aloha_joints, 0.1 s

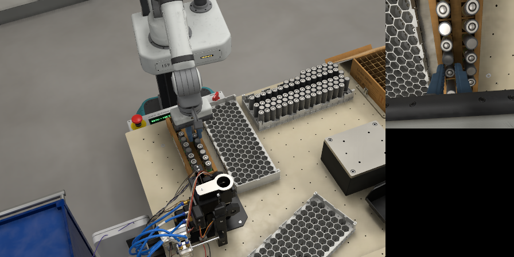R joints 2 31 103 0 46 -10, 590 -16 69, 0 0 -100, 14 -99 0, 17. Torso joints 430. Camera 1484 -107 1144, -65 6 -76, 21 97 -9
[0.031, 0.544, 1.799, 0.003, 0.802, -0.173, 0.16, 0.430]

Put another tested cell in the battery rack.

[0.031, 0.523, 1.790, 0.003, 0.830, -0.173, 0.11, 0.430]
